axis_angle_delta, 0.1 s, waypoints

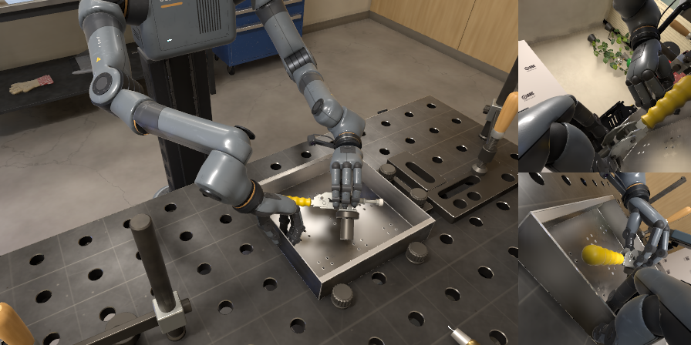R 737 -88 39, 31 1 -95, 0 100 1, 0, tips 17 40 123, 24 53 125, 6 54 125, -13 54 121. L 736 67 68, 60 -41 -69, -51 47 -72, 11, tips 16 -35 123, 25 -60 125, 6 -64 123, -14 -60 120. Camera 1157 -381 691, -64 37 -67, 50 87 0

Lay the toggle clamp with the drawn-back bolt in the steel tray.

right position: 0.0 0.0 0.0; rotation: -0.02 -0.29 -0.96 0.3; thumb: 0.7 3.4 -1.9; index: -0.2 -2.4 -1.2; middle: 0.0 -1.0 -0.6; ring: 0.1 -0.7 -0.3
left position: -0.7 0.4 -0.8; rotation: 0.57 0.82 0.00 4.0; gripper: 1.8; thumb: 0.0 0.6 0.0; index: 0.1 -0.7 0.0; middle: 0.0 -0.8 0.0; ring: -0.1 -0.7 0.0
